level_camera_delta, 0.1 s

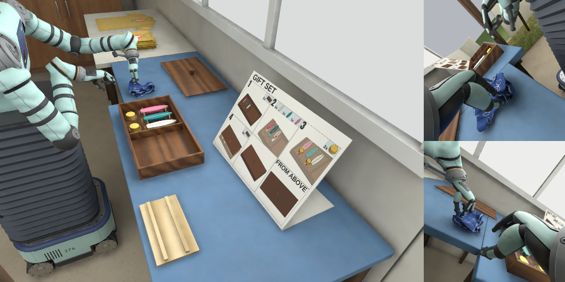R -435 590 1124, 30 88 37, 91 -38 18, 26, tips 12 13 105, 13 66 105, 5 37 62. L -358 645 1266, 6 99 -16, -35 17 92, 0, tips 13 -29 105, 14 -43 105, 6 -37 62. Base. Camera 677, 1 62 79, 100 -2 0

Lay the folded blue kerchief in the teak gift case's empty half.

R499500500500500500499t500500500i500500500m500500500 L506481498502500500500t500495500i501504499m500500500 B500500500
